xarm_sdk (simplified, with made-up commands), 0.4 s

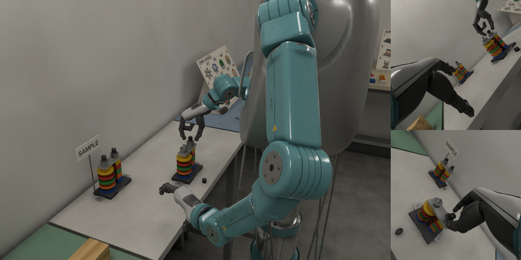R 346 -74 142, 7 2 -100, 97 25 8, 16, tips 15 25 124, 15 69 126, 7 44 74. L 274 250 82, 55 -33 -77, -66 40 -64, 96, tips 15 12 123, 21 -106 124, 4 -106 125. Base. Camera -36 970 710, 30 -85 -44, -94 -33 0
right.set_servo_cartesian([346.0, -74.4, 142.2, 175.6, -0.1, 104.4])
right.set_gripper_position(145)
right.move_thumb(14.7, 24.7, 124.4)
right.move_index(15.1, 68.7, 125.8)
right.move_middle(6.7, 43.6, 73.9)
left.set_servo_cartesian([273.9, 249.8, 82.2, -140.1, -0.1, -121.1])
left.set_gripper_position(850)
left.move_thumb(15.2, 12.0, 123.1)
left.move_index(21.2, -105.7, 124.2)
left.move_middle(4.1, -106.2, 125.3)
base.move(0.0, 0.0, 0.0)

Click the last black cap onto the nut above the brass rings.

right.set_servo_cartesian([342.6, -70.9, 169.8, 175.6, -0.2, 107.2])
right.set_gripper_position(142)
right.move_thumb(14.7, 24.9, 124.4)
right.move_index(15.0, 68.4, 125.8)
right.move_middle(6.6, 43.5, 73.5)
base.move(-0.1, 0.1, 0.0)
